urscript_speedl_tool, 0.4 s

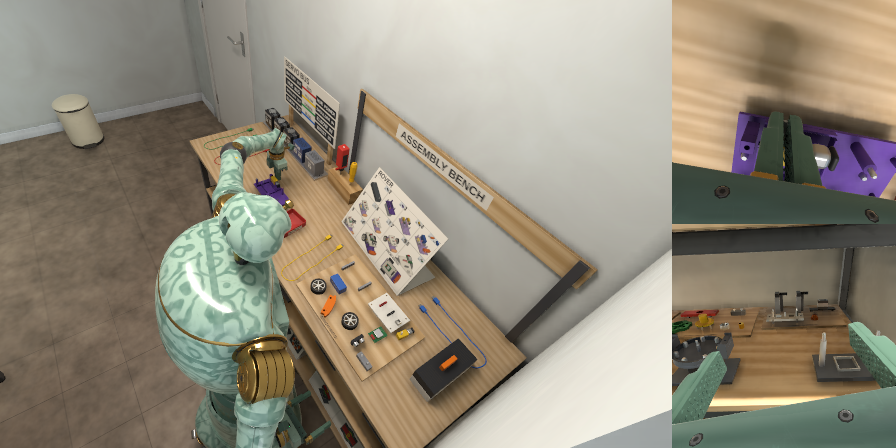R 56 1299 352, 82 7 56, 56 -19 -80, 110. L -168 1121 1291, 0 100 0, 55 0 -84, 4. Base. Camera 2033, 7 74 67, 100 -9 0

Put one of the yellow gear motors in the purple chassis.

speedl(in_tool([0.000, 0.000, 0.000, 0.00, 0.00, 0.00]), a=5) # right
rq_move(0) # right
speedl(in_tool([0.001, -0.001, 0.024, -0.01, 0.00, -0.01]), a=5) # left
rq_move(255) # left
set_base([0.000, 0.000, 0.000])
